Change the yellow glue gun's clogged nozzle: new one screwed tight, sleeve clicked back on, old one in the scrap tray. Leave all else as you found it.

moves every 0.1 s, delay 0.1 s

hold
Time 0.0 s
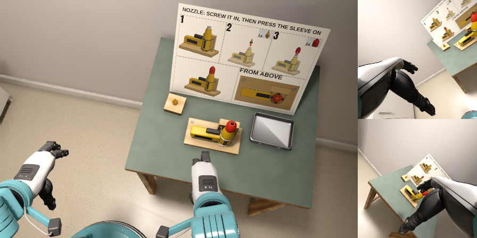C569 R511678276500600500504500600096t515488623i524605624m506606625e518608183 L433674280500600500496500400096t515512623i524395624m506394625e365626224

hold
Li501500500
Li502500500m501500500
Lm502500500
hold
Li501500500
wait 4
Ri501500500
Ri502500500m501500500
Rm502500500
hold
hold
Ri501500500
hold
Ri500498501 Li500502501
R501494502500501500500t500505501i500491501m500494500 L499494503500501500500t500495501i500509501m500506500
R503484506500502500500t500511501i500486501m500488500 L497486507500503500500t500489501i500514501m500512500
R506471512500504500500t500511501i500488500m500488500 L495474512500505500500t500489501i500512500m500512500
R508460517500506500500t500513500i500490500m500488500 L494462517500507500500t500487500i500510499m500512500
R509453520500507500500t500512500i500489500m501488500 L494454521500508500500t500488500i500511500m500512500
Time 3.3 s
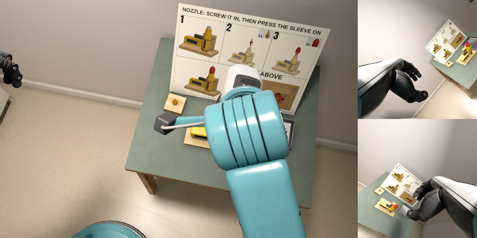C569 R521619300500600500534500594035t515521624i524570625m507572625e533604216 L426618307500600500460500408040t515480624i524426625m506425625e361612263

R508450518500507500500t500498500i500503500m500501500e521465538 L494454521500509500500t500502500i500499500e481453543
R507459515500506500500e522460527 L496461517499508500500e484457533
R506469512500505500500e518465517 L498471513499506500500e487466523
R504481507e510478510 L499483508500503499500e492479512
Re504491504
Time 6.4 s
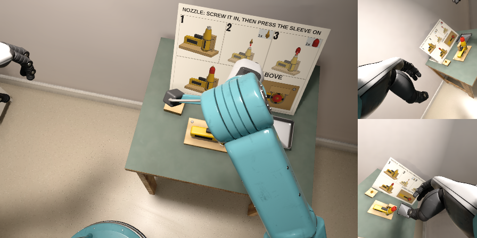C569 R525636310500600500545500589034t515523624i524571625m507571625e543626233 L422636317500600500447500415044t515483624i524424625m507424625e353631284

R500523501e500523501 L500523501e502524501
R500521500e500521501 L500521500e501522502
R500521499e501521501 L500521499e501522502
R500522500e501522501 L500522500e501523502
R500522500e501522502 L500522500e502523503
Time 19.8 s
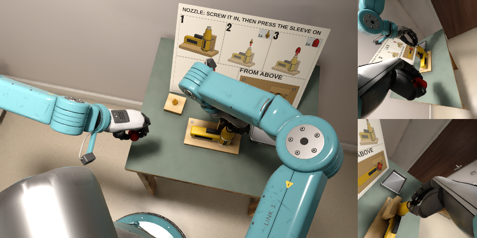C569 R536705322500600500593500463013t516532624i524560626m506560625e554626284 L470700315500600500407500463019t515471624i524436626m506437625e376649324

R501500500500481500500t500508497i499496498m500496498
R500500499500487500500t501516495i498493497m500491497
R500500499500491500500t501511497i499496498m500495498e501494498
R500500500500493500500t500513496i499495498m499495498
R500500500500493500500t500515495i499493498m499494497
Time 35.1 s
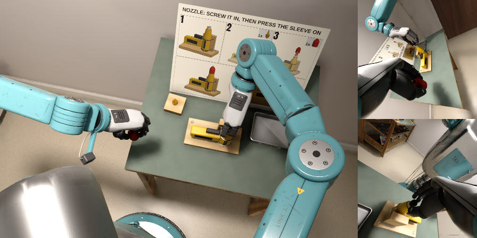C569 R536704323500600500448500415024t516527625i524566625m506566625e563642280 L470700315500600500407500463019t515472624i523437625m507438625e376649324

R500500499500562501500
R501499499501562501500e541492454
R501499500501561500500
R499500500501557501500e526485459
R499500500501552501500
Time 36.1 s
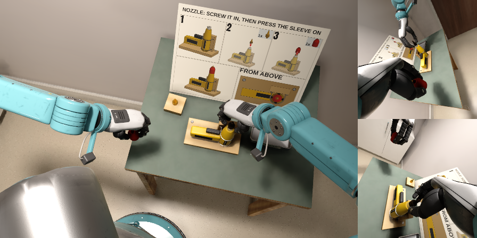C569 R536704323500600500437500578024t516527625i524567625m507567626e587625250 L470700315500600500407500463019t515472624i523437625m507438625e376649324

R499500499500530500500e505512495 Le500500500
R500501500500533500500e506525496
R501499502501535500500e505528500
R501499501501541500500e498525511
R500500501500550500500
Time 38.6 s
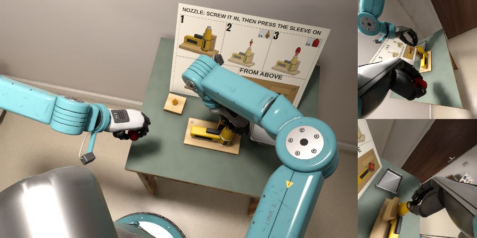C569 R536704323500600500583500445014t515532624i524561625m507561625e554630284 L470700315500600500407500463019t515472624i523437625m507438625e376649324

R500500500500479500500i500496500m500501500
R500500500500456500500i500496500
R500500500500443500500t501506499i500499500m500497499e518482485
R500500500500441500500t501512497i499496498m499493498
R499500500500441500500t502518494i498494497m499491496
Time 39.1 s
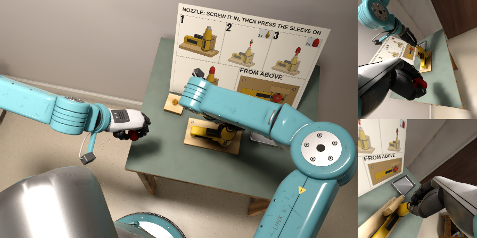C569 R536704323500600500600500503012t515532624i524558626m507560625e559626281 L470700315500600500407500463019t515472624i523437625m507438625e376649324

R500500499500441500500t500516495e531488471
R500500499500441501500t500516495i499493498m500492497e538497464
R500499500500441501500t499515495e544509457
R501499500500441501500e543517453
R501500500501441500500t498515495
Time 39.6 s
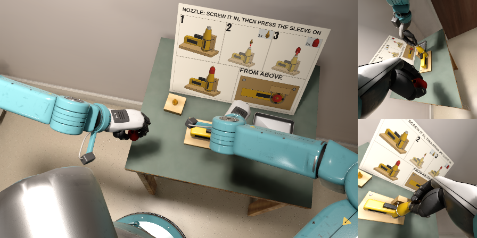C569 R536704323500600499546501589009t517534624i524557625m506559625e576623265 L470700315500600500407500463019t515472624i523437625m507438625e376649324

R501500500501448500500
R501500500500456501500e509492479
R501500500499461501500
R501500501500466501500
R502500502501471500500e500500500
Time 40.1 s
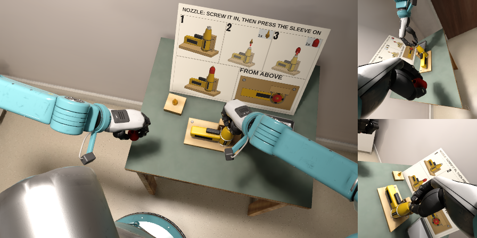C569 R536704322500600499464501593009t516534624i524556625m506559625e585623251 L470700315500600500407500463019t515472624i523437625m507438625e376650324

R501500502501473500500e507518497
R501500502500474500500
R501500502500471500500
R501500502500465500500
R501500502500460500500t497516495i498495498
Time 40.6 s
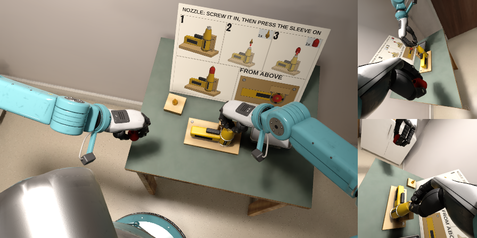C569 R536704322501600500419500559009t517533624i524556625m506558625e588633251 L470700314500600500407500463019t515472624i523437625m507438625e376649324

R501500502500454500500e489521525
R501500502500446500500
R500501503500441500500e471514544 Lm500507498
R500501503499440500500t496515494m500492496
R499501503500440500500e459506545
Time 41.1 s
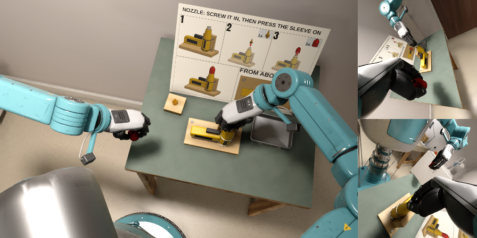C569 R536704322500600500405500469009t517534624i523557625m506559625e577641268 L470700314500600500407500463020t515472624i523437625m507437625e376649324

R499501502500440500500
R499501502500440499500
R498500502499440499500t495514495i499493497e460498528
R498500502500439499500
R498500501500439499500e475492515
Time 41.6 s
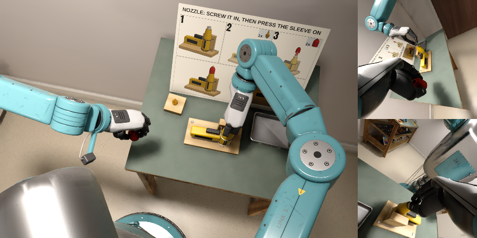C569 R536704323499600500471500404009t516534624i524557625m507560625e561642281 L470700315500600500407500463020t515472624i523437625m507437626e376649324

R498500501500452498500
R498500501499475498500
hold
hold
hold
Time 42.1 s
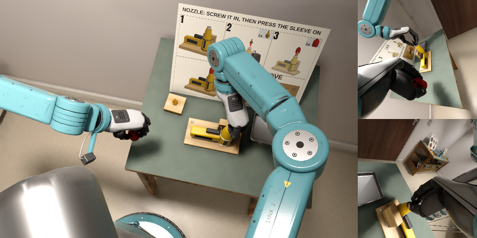C569 R536704323500600500525500403009t515534624i524557625m507560625e554639285 L470700315500600500407500463020t515472624i523437625m507437626e376649324

R498501500500501500500t498507498i499497499m500495498
R498501500500502500500t501500500i500500501m500499500
R498501500500505500500t500499500i500501500m500501500
R498501500500508500500t500498500i500501500m500501500
R498501499500514499500t499498500i500502499m500502500
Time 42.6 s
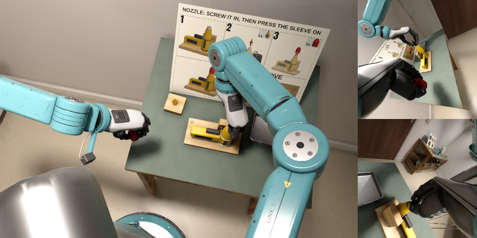C569 R536704323499600500520500402012t516533624i524559625m507562626e554640285 L470700315500600500407500463020t515472624i523437625m507437626e376649324

R499500499500523499500t499497500i500502500m500502500
R500500500500539499500t500495500i499506499m500504499e511504494
R501500500500553500500t500496500i499506499
R501500500500560500500i499506500e531503480
R501500499500562501500i500502501
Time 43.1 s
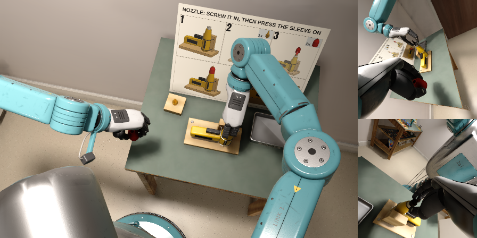C569 R536704323501600501448501415023t515528624i524567624m507566625e563642280 L470700315500600500407500463020t515472624i523437625m507437626e376649324

R501500499500562501500i500500501e543498465
R501500499500562501500
R500499499500562500500e539491456
R500499499500561501500
R500499499500557501500
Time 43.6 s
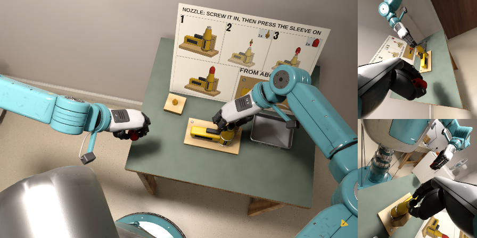C569 R536704323501600500400501497024t515528624i524567625m507566625e580640265 L470700315500600500407500463020t515472624i523437625m507437626e376649324

R500500499501552501500e518481466
R500500500501545500500
R500500500501537501500
R499500499500531501500
R499500499500529500500e497481498 Li499510497
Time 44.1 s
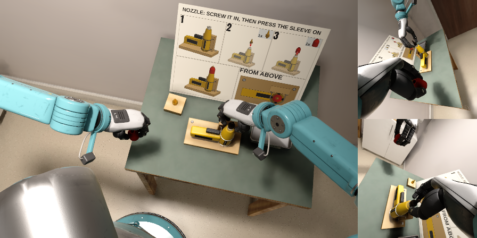C569 R536704323500600500434500575024t515528624i524567625m507566625e587628250 L470700315500600500407500463020t515472624i523437625m507437626e376649324

R499499499500529500500e500493497
R499500499500531500500e505513495 Le500501500
R500500500500534500500e507527496
R501499502501536500500e503530503
R501499502501543500500
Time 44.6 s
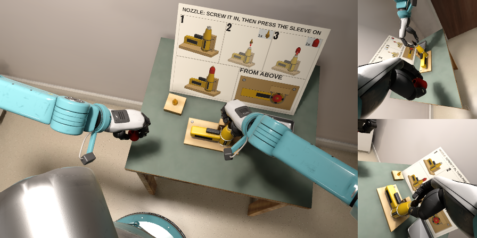C569 R536704323500600499484501599024t515528624i524567625m507566625e589634249 L470700315500600500407500463019t515472624i524437625m507437626e376650324

R500500501500552500500
R500500501500558500500
R499501501500561500500e469504547
R500501501500562499500e463501548
R499500500500562499500e461502544
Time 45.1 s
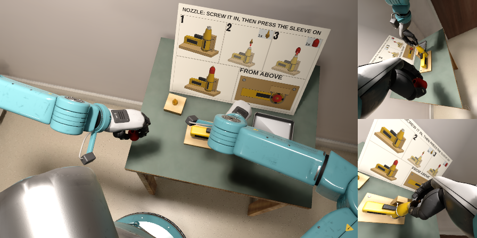C569 R536704323499600500568501574024t515528624i524567625m507566625e581638263 L470700315500600500407500463019t515472624i524437625m507437626e376650324

R499501499499562499500e459492539
R499501499499562499500e455479535 Lt503480494m499508497
R500500500499562499500e457475528
R500499500499562499500e461479521
R500499500500547500500e474488513
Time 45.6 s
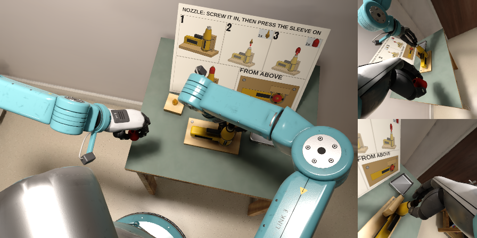C569 R536705323500600500593500462024t515528624i524567625m507566625e557630283 L470700315500600500407500463019t515471624i524437625m506437626e376650324

R499499501500523500500
hold
hold
hold
Rt500502501i500497500m500498501
Rt500504501i500495500m500496501
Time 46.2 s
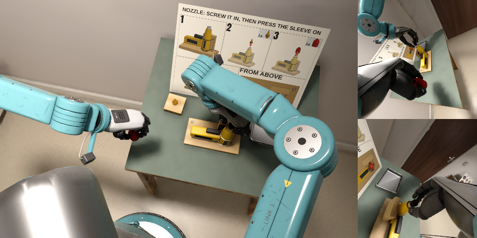C569 R536704323500600500583500444024t515528624i524567625m507566625e553630285 L470700315500600500407500463019t515471624i524437625m506437626e376650324

Rt500504500i500495500m500495500
Rt500506500i500495500m500494500
Rt500506500i500495500m500494500
Rt500505500i500494500m499500500
R500500500t500504498i500498499m499497498
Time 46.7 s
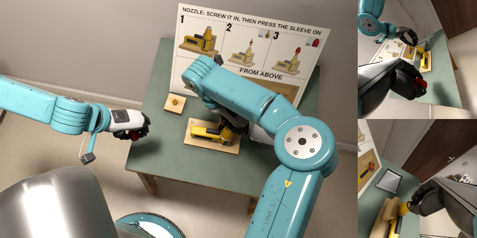C569 R536704323500600500583500444012t515533625i524560626m507561626e553630284 L470700315500600500407500463019t515471624i524437625m506437626e376650324

Rt501510496i499496498m499494497
Rt501512495i498495497m500493497
hold
R500499500500495500500t501511497i499494498
R501499500500474500500
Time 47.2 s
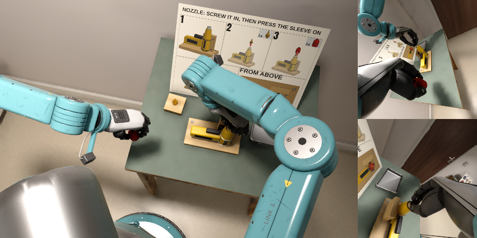C569 R536705323500600500584500445010t515534624i523559625m506560625e554630284 L470700315500600500407500463019t515471624i524437625m506437626e376650324

R501499500501453500500e513483489
R501499500501443500500t501512496
R501499500500441500500t502515495i499494498m500493497
R501498501500441500500t502516494i499493498e528486475
R501499501500441500500t502517494
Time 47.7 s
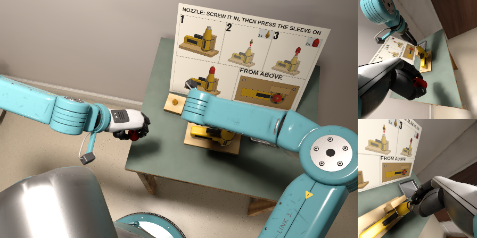C569 R536704323500600500592500538010t515534624i524558625m507559625e564622276 L470700315500600500407500463019t515471624i524437625m506437626e376650324

R501499501500440500500m499493497e541501462
R501499501500440501500e548517454
R501499501500441501500
R502499501501443500500
R501498501501450500500e517496469
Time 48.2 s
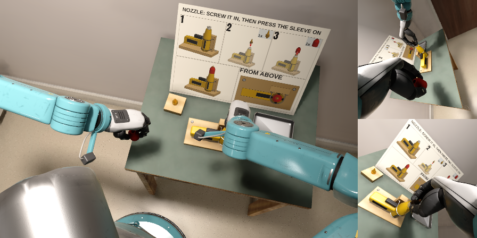C569 R536704322501600499512501599009t516534624i524558625m506559625e584625255 L470700315500600500407500463019t515471624i524437625m506437626e376650324

R501499501500458501500
R500499501500463501500
R500499502500468501500
R501499502500472500500e499498501
R501499502501474500500
